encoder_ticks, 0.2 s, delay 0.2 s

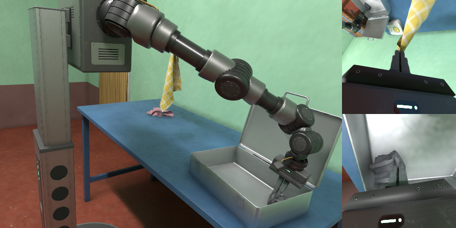R joints 62 40 -128 15 -47 55 77, 485 -612 57, -4 24 -97, -20 95 24, 4. L joints 102 44 -76 138 -62 -12 151, 474 99 506, 46 -61 -65, 64 73 -24, 2. Torso joints 879. Base. Camera -268 -1038 541, 54 79 -29, 84 -54 8
2758,2499,596,2223,1512,2670,2924,4,3209,2552,1184,3616,1341,1915,3770,2,879,0,0,2048

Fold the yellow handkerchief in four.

2770,2515,604,2261,1521,2627,2949,0,3210,2552,1184,3616,1340,1916,3771,5,879,0,0,2048
